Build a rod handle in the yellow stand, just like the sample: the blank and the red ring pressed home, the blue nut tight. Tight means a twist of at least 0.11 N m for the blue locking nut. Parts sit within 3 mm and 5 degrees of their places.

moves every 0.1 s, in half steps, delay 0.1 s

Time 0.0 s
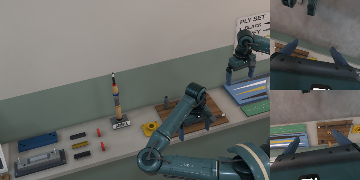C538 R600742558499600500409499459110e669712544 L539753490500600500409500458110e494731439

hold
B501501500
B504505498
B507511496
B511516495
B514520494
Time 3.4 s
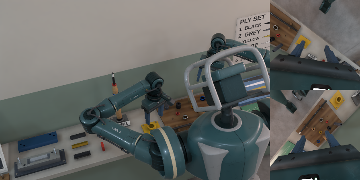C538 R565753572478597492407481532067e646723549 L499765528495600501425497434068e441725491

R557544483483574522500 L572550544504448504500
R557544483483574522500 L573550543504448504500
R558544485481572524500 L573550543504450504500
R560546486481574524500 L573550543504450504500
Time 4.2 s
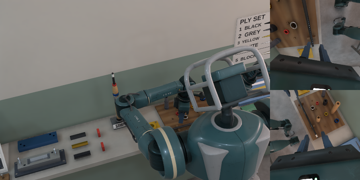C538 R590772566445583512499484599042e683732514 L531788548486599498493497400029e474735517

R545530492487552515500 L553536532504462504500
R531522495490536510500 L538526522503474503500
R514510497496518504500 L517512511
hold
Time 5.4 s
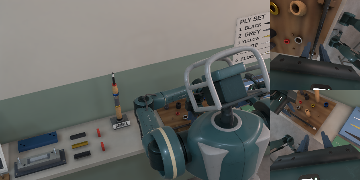C538 R603781564444577531548500588042e689728498 L545802557483598495529500404029e490742521

L500524500
L500512500
L500504500
hold
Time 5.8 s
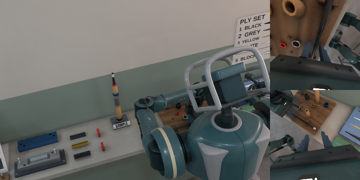C538 R602781564444577531548500588042e689728498 L544807557484598495530500405029e490744521

L500500500500500500470
hold
hold
hold
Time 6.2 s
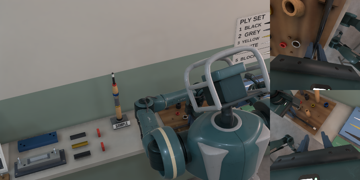C538 R602781564444577531548500588042e689728498 L544807557484599495530500405015e490744521

hold
hold
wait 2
L500476500
L497454500501500499500
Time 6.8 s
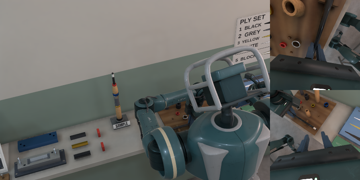C538 R602781564444577531548500588042e689728498 L544807557484599495530500405011e490744521

L483446497504498487500
L469450494506498477500
L458454494507498470500
R496500501 L456462493509498466500
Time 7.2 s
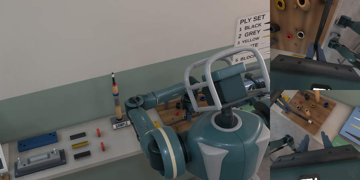C538 R602781564444577531548500588042e689728498 L540795557495600499531500405011e481740519

R476504513500504500500 L455466491510498465500
R450508524500508500500 L453466493509500466500
R428510535501512501500 L453468493509500466500
R413510543501516501500 L453470493510498468500
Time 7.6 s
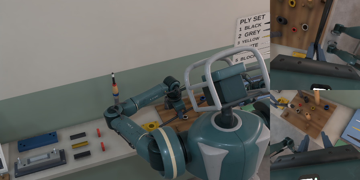C538 R595782567445577533551500586042e687730505 L530788555521597507531500405011e460741508

R408510546501516501500e444528606 L453470493510498468500
R406512545503516503500 L453472493510498465500
R408510543503516503500 L453474493510498465500
R408512543501516501500 L453474493510498465500
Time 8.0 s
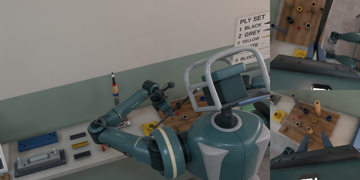C538 R574785576448575540561500579042e675737526 L519781553545588516533501406011e444745493

R408512546501516501500 L455476494512498466500
R409512545501516501500e408524569 L456478493510500468500
R409512545501516501500e403518561 L455478491509500466500
R409512545503516503500 L453478493510498465500
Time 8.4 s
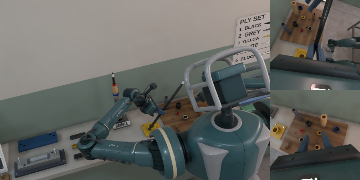C538 R554787586452575546570500572042e656743543 L510776551565572524534500406011e435748476

R411512543503516503500 L451478493512498466500
R418514539503514500500 L451478493512498466500
R443522528501508499500 L448480493512498466500
R466528517500504500500 L443484491512498466500
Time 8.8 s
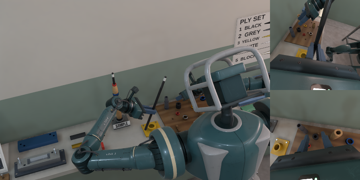C538 R535790594457573552577500564042e634748552 L499771549581550531536500407011e431751462

R487520507 L442486490512500466500
L442490490510500468500
R501500501 L446492491509500472500
L456494493509500477500e500504483
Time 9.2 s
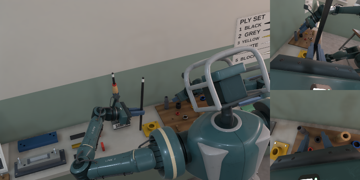C538 R532794596457573553578500563042e629750553 L485768546590526535537500407011e431754452

L476498496504500487500
L493500499
L503500500500500500500
hold
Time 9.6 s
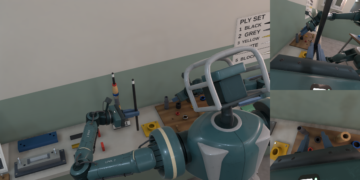C538 R532794596457573553578500563042e629750553 L481768545592517536537500407011e431755450

R501504499 L500500500
R506522500
R508540500
R506542500
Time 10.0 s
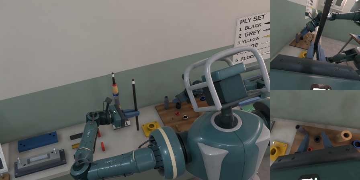C538 R533797596457573553578500563042e629751552 L481768545592517536537500407011e431755450

R501532501
R500518500
hold
hold
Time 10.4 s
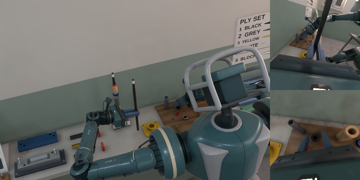C538 R533803596457573553578500563042e630755551 L481768545592517536537500407011e431755450

R500500500500500500476
hold
hold
hold
hold
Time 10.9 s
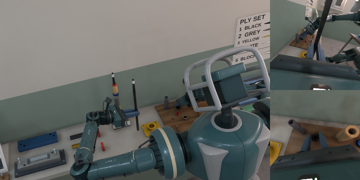C538 R533803596457573553578500563027e630755551 L481767545592517536537500407011e431755450

hold
R496474496e500482506
R489452489500496500500e499470510
R462458464500488500500
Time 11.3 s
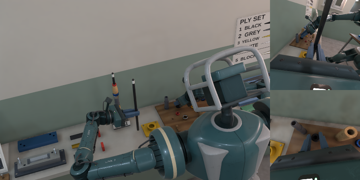C538 R533799595457573553577500563027e630753552 L481767545592517536537500407011e431755450

R435476437500480500500
R421484423500476500500
R420488422500474500500
R419490420500474500500e442496507
